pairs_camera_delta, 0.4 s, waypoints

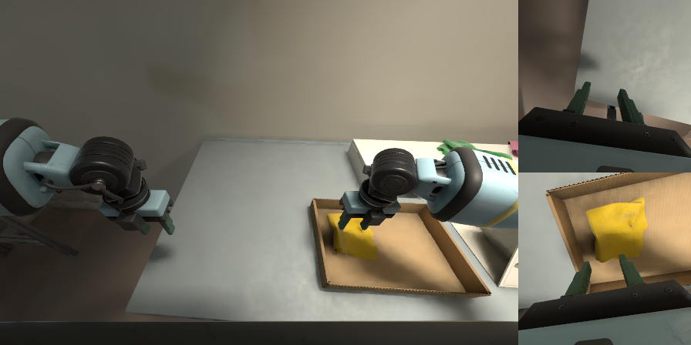R 258 143 503, 0 70 72, 100 1 0, 51. L -242 134 438, 0 70 72, 100 0 0, 50. Base. Head 0 46. Camera 573, 0 -70 -72

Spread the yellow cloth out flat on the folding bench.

R: position x=+1 y=+36 z=+60 grip=+3 | L: position x=+0 y=+0 z=+0 | base forward=+0 left=+0 turn_left=+0.0
